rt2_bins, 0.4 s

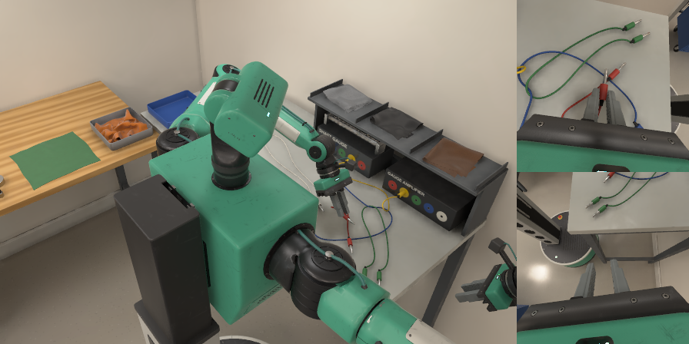R 443 -392 984, -10 59 -80, 99 15 -1, 26. L 483 24 915, -4 -59 -81, -100 4 1, 13. Base. Camera -343 -571 1891, 49 59 -64, 77 -64 0

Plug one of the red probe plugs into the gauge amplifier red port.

0 128 128 128 128 128 128 196 144 134 134 130 128 180 255 128 128 128
